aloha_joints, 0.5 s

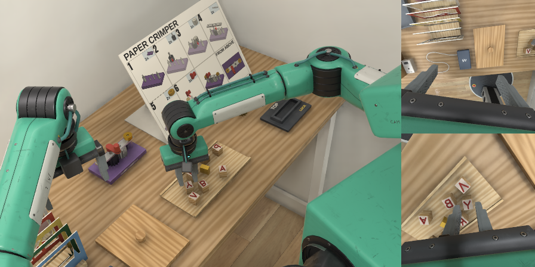R joints 84 1 -94 75 85 -85 -89, 586 117 58, 0 0 -100, 28 96 0, 27. L joints 111 67 -91 106 -77 105 -140, 519 399 296, 0 0 -100, 0 -100 0, 110. Torso joints 584. Camera -141 503 1013, 62 -37 -70, -57 -82 -6
[1.938, 1.178, -1.591, 1.852, -1.344, 1.835, -2.439, 1.00, 1.474, 0.014, -1.639, 1.318, 1.491, -1.480, -1.545, 0.25, 0.584]

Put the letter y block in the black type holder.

[1.938, 1.178, -1.591, 1.852, -1.344, 1.835, -2.439, 1.00, 1.452, 0.008, -1.650, 1.305, 1.474, -1.463, -1.548, 0.25, 0.584]
